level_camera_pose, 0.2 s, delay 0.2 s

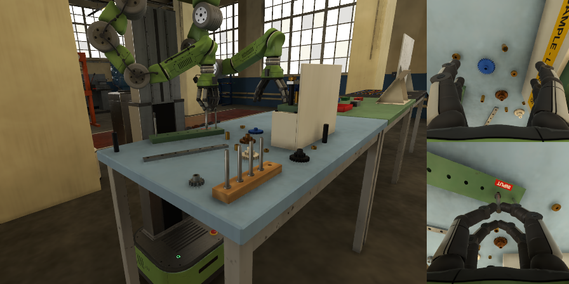R -25 134 1043, 0 100 0, 70 0 72, 2, tips 18 -7 145, 18 11 145, -18 5 145, -18 -5 145. L 257 109 1066, 0 100 0, 72 0 -70, 126, tips 18 74 147, 18 -74 147, -18 -74 147, -18 74 147. Base. Camera 1118, -1 27 96, 100 3 0
R494534511500600500570500572002t500500500i500500500m500500500r500500500 L564527516500600500572500430126t500500500i500500500m500500500r500500500 B500500500

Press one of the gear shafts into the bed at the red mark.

R493535511501600500570499572000t500528481i500460472m500462471r500538471
